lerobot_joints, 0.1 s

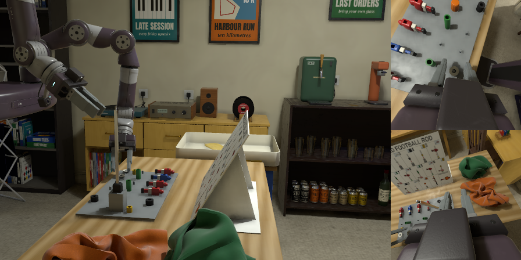R joints 5 0 37 135 0 -44 0, 431 -223 316, 79 -8 -61, -10 -100 0, 26. L joints 19 62 26 99 -90 -40 -11, 374 147 52, 12 -63 -76, -98 -18 0, 43. Torso joints 848. Base. Camera 797 -1168 466, -12 97 -20, 99 12 2
{"right_j1.pos": 5.2, "right_j2.pos": -0.5, "right_j3.pos": 37.1, "right_j4.pos": 135.1, "right_j5.pos": 0.4, "right_j6.pos": -44.3, "right_j7.pos": -0.2, "right_grip.pos": 28, "left_j1.pos": 19.2, "left_j2.pos": 62.3, "left_j3.pos": 25.5, "left_j4.pos": 99.0, "left_j5.pos": -90.4, "left_j6.pos": -39.6, "left_j7.pos": -10.8, "left_grip.pos": 46, "t1.pos": 847.6, "forward.pos": 0.0, "left.pos": 0.0, "turn_left.pos": 0.0}

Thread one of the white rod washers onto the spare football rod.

{"right_j1.pos": 5.2, "right_j2.pos": -0.5, "right_j3.pos": 37.2, "right_j4.pos": 135.2, "right_j5.pos": 0.4, "right_j6.pos": -44.4, "right_j7.pos": -0.2, "right_grip.pos": 28, "left_j1.pos": 19.1, "left_j2.pos": 65.1, "left_j3.pos": 26.0, "left_j4.pos": 96.3, "left_j5.pos": -89.2, "left_j6.pos": -39.5, "left_j7.pos": -12.0, "left_grip.pos": 46, "t1.pos": 847.6, "forward.pos": 0.1, "left.pos": -0.1, "turn_left.pos": 0.0}
